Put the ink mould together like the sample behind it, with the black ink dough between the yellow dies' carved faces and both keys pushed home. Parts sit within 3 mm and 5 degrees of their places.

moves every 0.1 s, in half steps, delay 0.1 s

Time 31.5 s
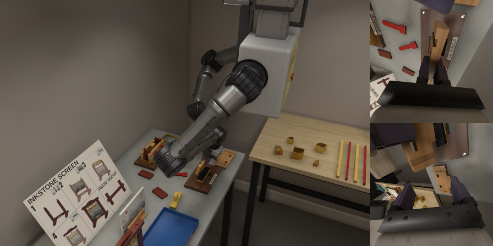C533 R535747588538586467430550550079e538672673 L526753559482597515584523452013e487694487

R572566560524488536500 L513530494482490477500
R574568558526488536500 L506524498490494489500
R570570553525488532500e578550512 L504520499
R559564544521490527500e583552509
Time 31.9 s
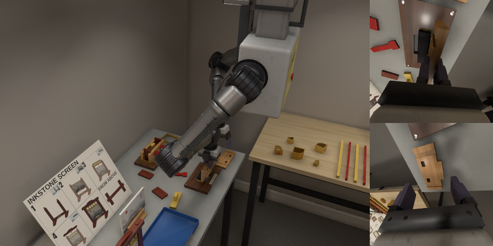C533 R550761601516598486416521551079e549677679 L529759558500600500590500457013e488696489

R545556536518492522500e568542503 L499504498
R526542523511496513500e546528500
R513530513504498507500e531518498
R504514505503498503500e516510499
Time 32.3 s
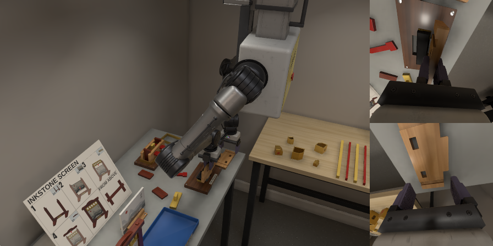C533 R560773608502600499412502547079e563686679 L529761558500600500590500457013e489696489

Re506504498
hold
hold
hold
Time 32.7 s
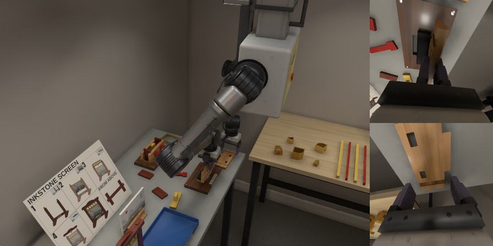C533 R561775609500600500411500546079e565687679 L528761558500600500590500457013e489696489

L502502499502500499500
L500508500
L500514500
L501518502
L500516500
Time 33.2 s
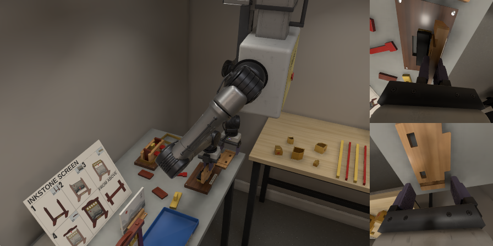C533 R561775609500600500411500546079e565687679 L529762558500600500590500457013e489696489

L500514500
L498514501
L500514500
L500512500
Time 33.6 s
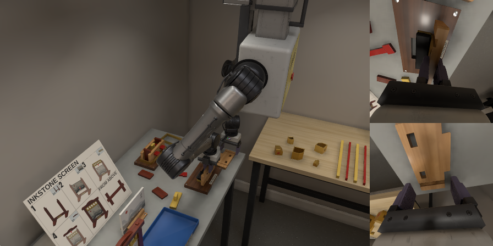C533 R560775609500600500411500546079e565687679 L528766558500600500590500457013e490697489

L500508500
L500504500
hold
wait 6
R500516500 L500502500500500500510
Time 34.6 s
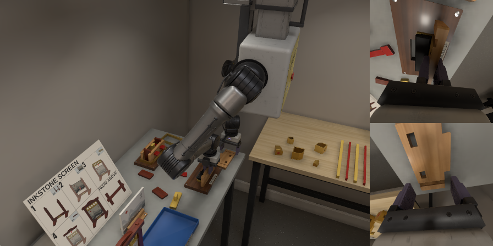C533 R561775609500600500411500546079e565687679 L528767558500600501590500457013e491698489

R500530500498502501500 L500502500500500500509
R500534500
R498526501500500500460
R498516501500500500460
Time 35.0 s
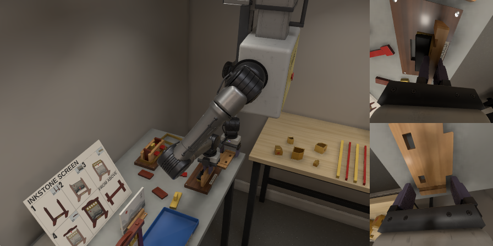C533 R561779609500600499412501547079e566689678 L528767558500600501590500457014e491698489

R500506500500500500460
hold
R502500499500500500460
R500500500500500500460
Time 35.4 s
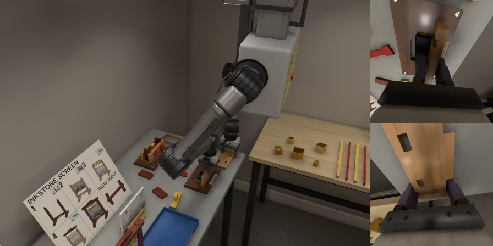C533 R560781609500600500412500547060e566690677 L528768558500600501590500457022e491698489

R500498500500500500490 L500498500
R499486498500500500490 L500484500
R497470497498502501490 L498466501502498499508e485488499
R488444489494512502500e498480520 L492448502505488496500
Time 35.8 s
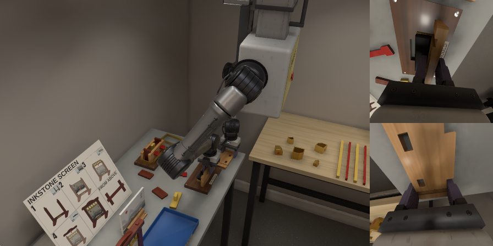C533 R560780609500600500412500547060e566690677 L529767558500600501590500457022e490697489

R475422476489524506500e503476522 L482440504510472492500
R458414457481540506500e510484518 L471442507520450485500
R448422443473552507500e516496510 L463448508528430476500
R441436435466560505500e515508501 L457452510528422470500
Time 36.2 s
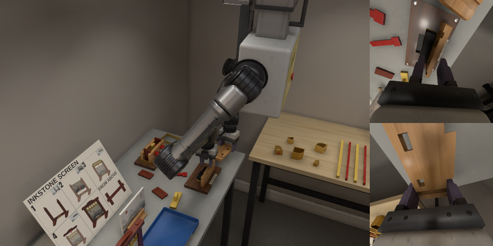C533 R556766604497600492421502561060e567686681 L525755559505599509597498475030e488693482

R438446432463564502500e516516492 L453454511526420464500
R433456431460566499500e513524483 L452458514526422458500
R433460429458566495500 L454460513525424454500
R432466428455564492500 L453462511521426449500
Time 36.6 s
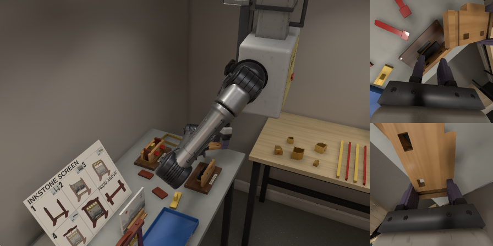C533 R543754590487595471455520587060e570689680 L516745561517592534592472528030e491689466

R433470429455562490500 L454462513518430446500
R433474429453560486500 L459468509514442447500
R436478433454556481500e508540455 L466476507512454454500
R445482440458546482500e505534458 L475488506508468468500
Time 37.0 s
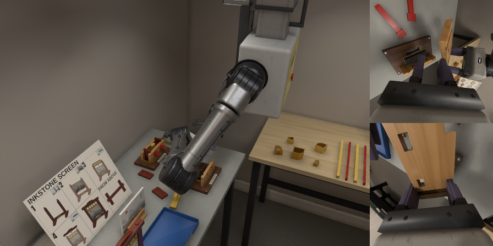C533 R529748576477584450498551586060e573697672 L507738564527578556552439560030e495686457

R453486452463536485500e507528462 L485496505504480480500
R469492468473526490500e508522472
R481496481485516492500e505514482 L501500502501498497500
R492498490492506496500 L500498500
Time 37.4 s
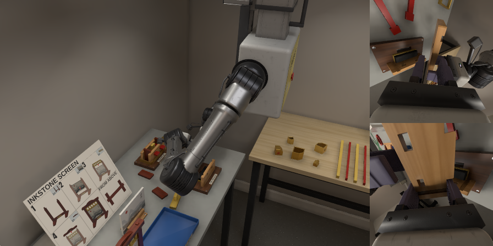C533 R519745566470572437527569567060e574703665 L503736564530571564530430564030e496686455

hold
R500500500501500502500
hold
R500500500
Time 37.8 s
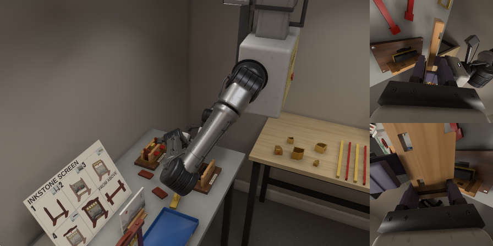C533 R518744564470571436530571564060e574704663 L503736564530571564530429564030e496686455

hold
hold
L502508508
L507516515
L511522522
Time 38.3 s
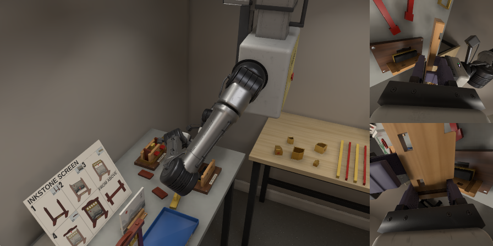C533 R518744564469571436530571564060e574704663 L503736565530571564530429564030e496686456

L511524522
L508522518
L506516513500500500470
L504508507
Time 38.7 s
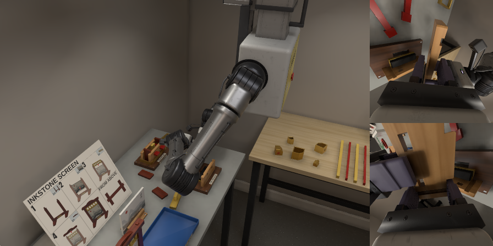C533 R518744564469571436530571564060e574704663 L505741569530571564530429564030e497690460

hold
hold
hold
hold
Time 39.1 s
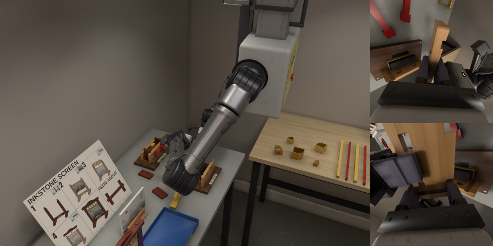C533 R518744564469571436530571564060e574704663 L506742570530571564530429564014e497691461

R500500500500500500516
hold
hold
hold
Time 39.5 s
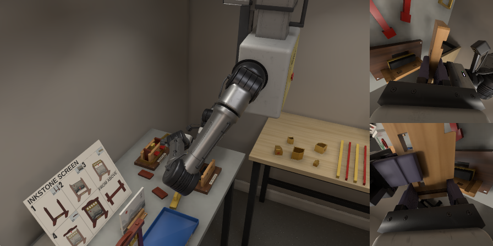C533 R518744564469571436530571564067e574704663 L506742570530571564530429564013e497691461

hold
hold
R501498502
R505490509
R507482523 L500500500501502502500
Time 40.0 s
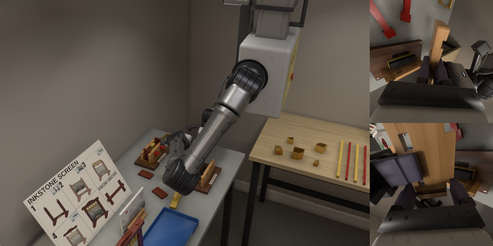C533 R518744564469571436530571564076e574704663 L506742570530571564530429564013e497691461

R502482546505500496500 L502502499499508509500
R490490566512502492513 L506504498495516518500
R472508589521504487500 L511506494492532532500
R458526604527504485500e468452544 L516508492490546545500
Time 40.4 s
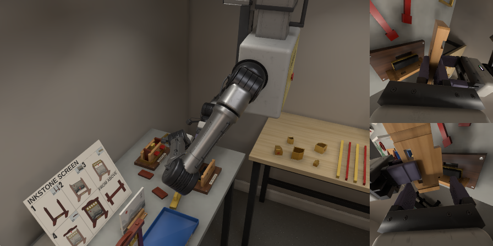C533 R517741575471575441533566567076e575699670 L507743570528575560542434562013e497691461

R448538612530504484500 L520512489486560553500
R446542610530504482500 L522514489482568554500
R444546607530504482500 L521516487479572551500
R444550605532504481500 L521518487478574547500e462494557
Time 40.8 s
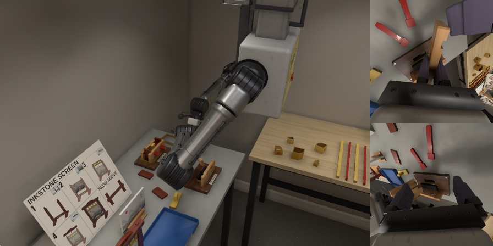C533 R507749598480589458542546578089e568690678 L511745567520589540585464539013e492690467

R444552605532504483500 L521520487476578542500e460492566
R443552603532506483500 L521524487472578537500e465494573
R444556600532506483500 L522530489469576529500
R445558596531504486500 L518536490471568522500
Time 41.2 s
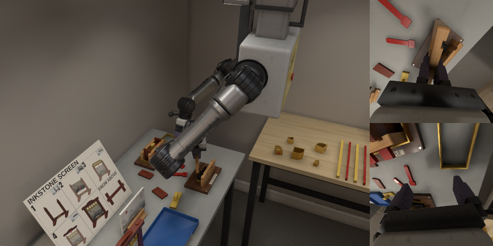C533 R495760619491598480550522584089e559686678 L515750565507599515599495489013e484689480

R453554583525504487500 L512540492480550515500
R464548564522504491500 L508540493486532509500
R477538539515502493500 L506534494492516502500
R488528521508500498500 L502524499
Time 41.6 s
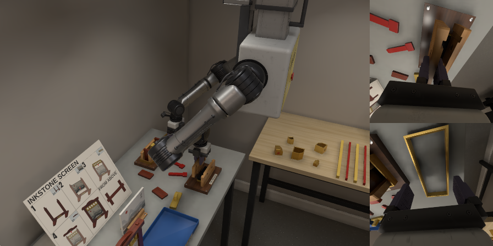C533 R486771635500600498553502585089e551686672 L518758563500600500591500458013e482690492

R494514508 L500512500500500500500
hold
hold
hold
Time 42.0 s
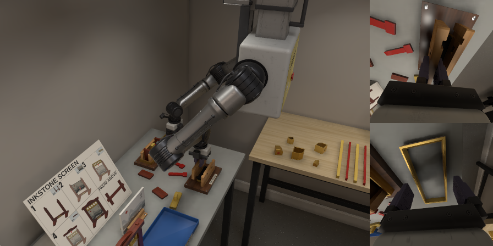C533 R485774637500600499553500585089e549687669 L518761563500600500590500457013e483691493

hold
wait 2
L502504499
L501510497
L501514497
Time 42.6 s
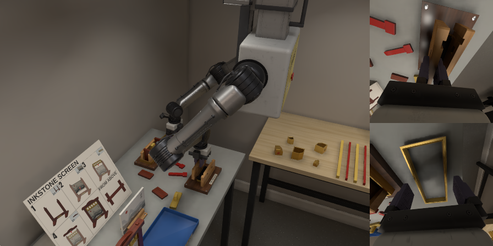C533 R485774637500600499553501585089e549687669 L518761563500600500590500457013e483691493

L500516500
L500516500
L500516500
L502514499
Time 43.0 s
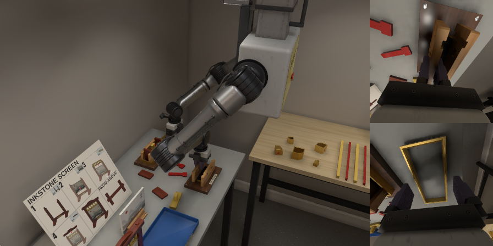C533 R485774637500600499553500585089e549687669 L518765563500600500590500457013e484693493

L502514499
L500514500
L500510500
L500504500
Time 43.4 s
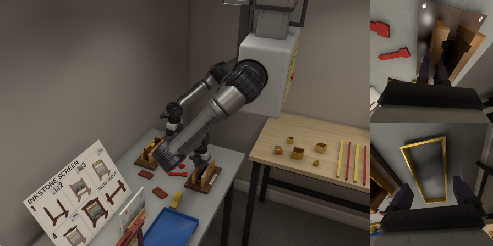C533 R485774637500600499553501585089e549687669 L518768563500600500590500457013e485694493

hold
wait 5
R502514499502502499500e494500494 L500502500500498500510
R501528497 L500502500500498500509
R501532497
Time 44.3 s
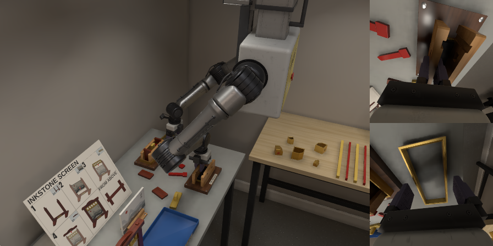C533 R485776637500600500553500585089e548687669 L518768563500600500591500458013e486694493

R502528499500500500460
R500516500500498500460
R500506500500500500460
hold
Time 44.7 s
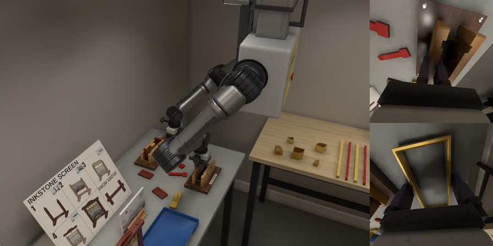C533 R485780637500600500553500585089e547689665 L518768563500600500591500458013e486694493

hold
hold
hold
L500500500
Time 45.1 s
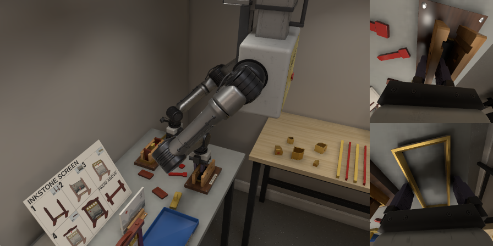C533 R485780637500600500554500584087e547689665 L518768563500600500591500458022e486694493

R500500500500500500460
R500500500500500500460
R500500500500500500490
R500500500500500500490
R500498500500500500490 L500498500
R500486500 L500484500
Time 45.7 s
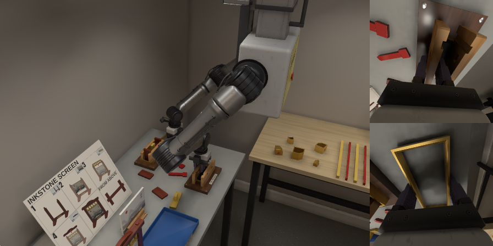C533 R485780637500600500554500584071e547689665 L518768563500600500591500458022e486694493

R501468497500498500500 L497468499500500500534
R504440486500490500500 L492456496500496500500
R511416469500480500500 L482456489500488500500
R524412446500466500500e499464536 L459468471500468500500e486476456
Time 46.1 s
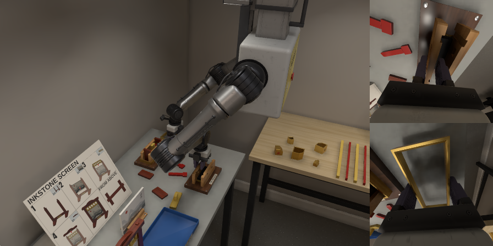C533 R486774636500600500551500586071e548687669 L517762562500600500591500459022e484692492

R536420425500454500500e493470523 L432486453500448500500e493472433
R542436410500444500500e485480507 L415500439500434500500e503474419
R546448403499440498500e479488494 L409510433500426500500e511476417
R549460400499438498500e471494482 L404518432500422500500e513478424
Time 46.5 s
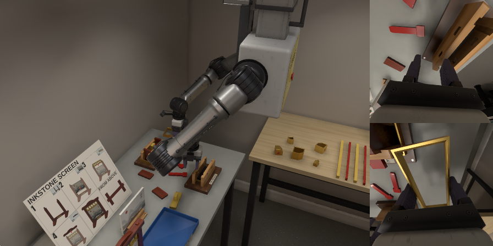C533 R493758622499600501523500597071e548681674 L505758554500600500600500490049e483687479

R549466398500436500500e465498471 L404524432500424500500
R550474395500434500500e462504462 L407532434500426500500
R551482393499434498500e457506453 L412542436500430500500
R552488395499434498500 L428550448500442500500
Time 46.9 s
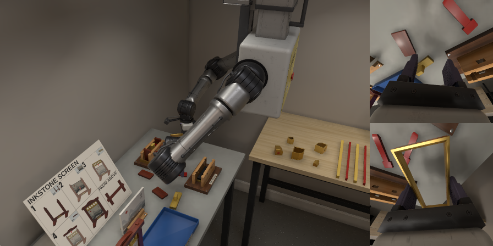C533 R503751601499600501478499597071e541681669 L486763540500600500590500544056e486683466

R550492397500434500500 L446552463500456500500
R550500397500434500500 L468544479501474502500
R550506397500436500500 L487532492
R546514403500442500500 L497518497
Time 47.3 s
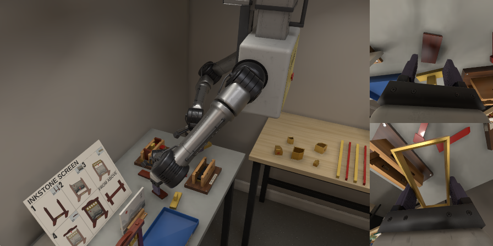C533 R513750579500600501435499576071e532683656 L474773532501600500570499571056e488684463

R542522415500448500500e473512423 L500506500500500500500
R531528439499462498500e483510440
R517530463497476499500e494512462
R508526487500490500500e503512482
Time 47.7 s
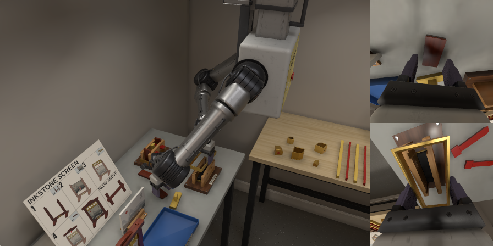C533 R522754561500600500412499547071e527686640 L473775531500600500569500572056e489685464

R503520497e504508492
hold
R498502501
hold
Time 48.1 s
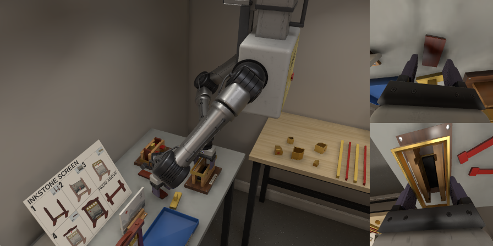C533 R523759560500600500410499543071e527688637 L473775531500600500570500572056e489685464

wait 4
R501502502
R501506504497500499500
R503510503
R501510502
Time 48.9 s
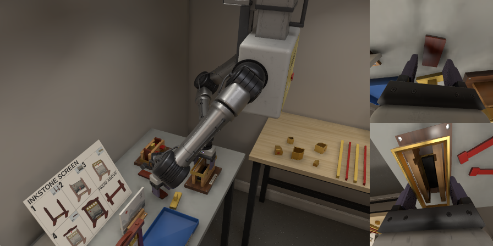C533 R523760560500600500410500543071e527688638 L473775531500600500570500572056e489685464

R499510498
R499506498
R500502500
R500500500
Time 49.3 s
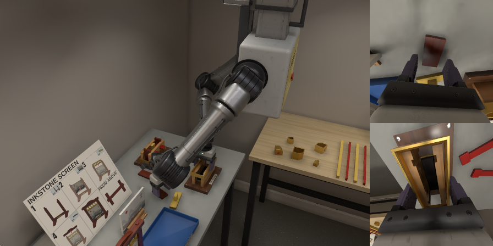C533 R523762560500600499410500543071e528689638 L473775531500600500570500572056e489685464

hold
hold
hold
hold
R500510500502500499500
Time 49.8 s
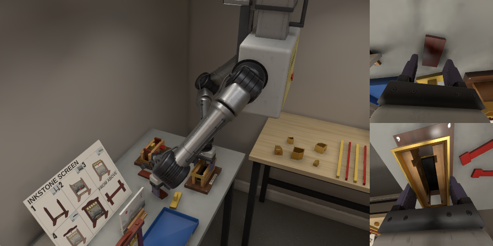C533 R523762560500600499410500543071e528689637 L473775531500600500570500572056e489685464

R500524500
R502534499
R500538500501500502500
R499542503
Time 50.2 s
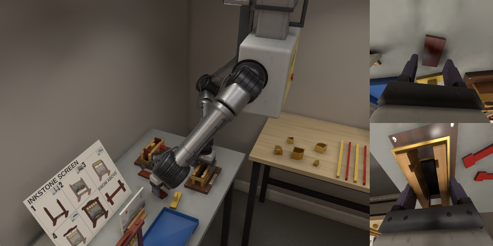C533 R523768560500600500410500543071e530691636 L473775531500600500570500572056e489685464

R500540500
R500528500
R500516500
R498506501
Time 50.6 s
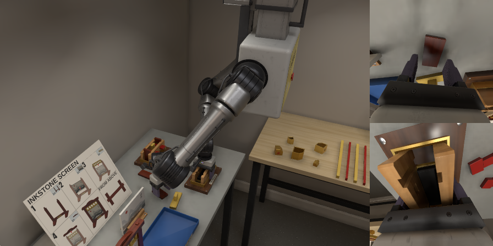C533 R523775560500600500410500543071e532695634 L473775531500600500570500572056e489685464

hold
R500500500
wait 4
R500502500500500500511 L498512501498500501500
L498524501
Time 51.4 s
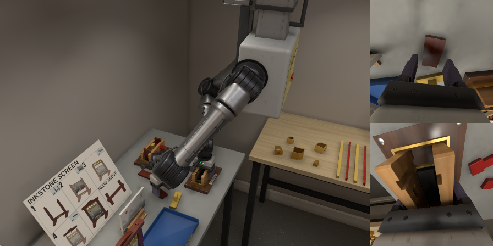C533 R523776560500600500410500543071e532695633 L473776531500600500570500572056e489685464

L501528502
L502524499500500500460
L500514500500500500460
L500506500500500500460
